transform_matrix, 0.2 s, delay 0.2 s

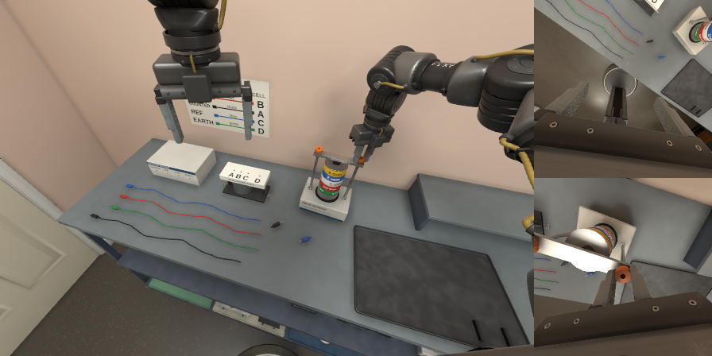R 637 -365 283, 0 0 -100, 9 -100 0, 25. L 452 60 529, 0 0 -100, 0 -100 0, 110. Base. Camera 130 -7 741, 69 -6 -72, -9 -100 0
right matrix: 0.996 0.085 -0.003 0.637 0.085 -0.996 0.000 -0.365 -0.003 0.000 -1.000 0.283; gripper: 0.025
left matrix: 1.000 0.000 0.000 0.452 0.000 -1.000 0.001 0.060 0.000 -0.001 -1.000 0.529; gripper: 0.110
base: 0.000 0.000 0.000

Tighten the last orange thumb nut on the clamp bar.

right matrix: 0.749 -0.662 -0.002 0.638 -0.662 -0.749 0.003 -0.365 -0.003 -0.001 -1.000 0.282; gripper: 0.040
left matrix: 1.000 0.001 -0.001 0.453 0.001 -1.000 0.001 0.059 -0.001 -0.001 -1.000 0.529
